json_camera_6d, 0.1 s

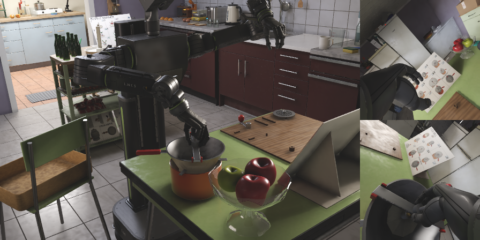R 50 72 1193, -2 94 35, 98 8 -18, 18, tips 12 23 104, 20 52 105, 5 55 105, -8 36 47, -18 35 43. L 357 -278 1410, 14 98 13, -38 -7 92, 42, tips 12 -12 104, 20 -66 105, 5 -67 105, -8 -34 55, -18 -33 50. Camera 671, -4 -93 -37
{"right": {"position": [0.050, 0.072, 1.193], "rotation": [0.195, -0.338, 0.921, 0.981, 0.082, -0.178], "gripper": 0.018, "thumb": [0.012, 0.023, 0.104], "index": [0.020, 0.052, 0.105], "middle": [0.005, 0.055, 0.105], "ring": [-0.008, 0.036, 0.047], "little": [-0.018, 0.035, 0.043]}, "left": {"position": [0.357, -0.278, 1.410], "rotation": [-0.915, 0.177, -0.362, -0.379, -0.067, 0.923], "gripper": 0.042, "thumb": [0.012, -0.012, 0.104], "index": [0.020, -0.066, 0.105], "middle": [0.005, -0.067, 0.105], "ring": [-0.008, -0.034, 0.055], "little": [-0.018, -0.033, 0.050]}}

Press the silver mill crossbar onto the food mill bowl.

{"right": {"position": [0.050, 0.073, 1.193], "rotation": [0.195, -0.340, 0.920, 0.981, 0.084, -0.177], "gripper": 0.020, "thumb": [0.012, 0.023, 0.104], "index": [0.020, 0.054, 0.105], "middle": [0.005, 0.057, 0.105], "ring": [-0.008, 0.037, 0.047], "little": [-0.018, 0.035, 0.044]}, "left": {"position": [0.357, -0.278, 1.409], "rotation": [-0.915, 0.177, -0.363, -0.379, -0.068, 0.923], "gripper": 0.042, "thumb": [0.013, -0.012, 0.104], "index": [0.020, -0.066, 0.105], "middle": [0.005, -0.066, 0.105], "ring": [-0.008, -0.034, 0.054], "little": [-0.018, -0.033, 0.050]}}
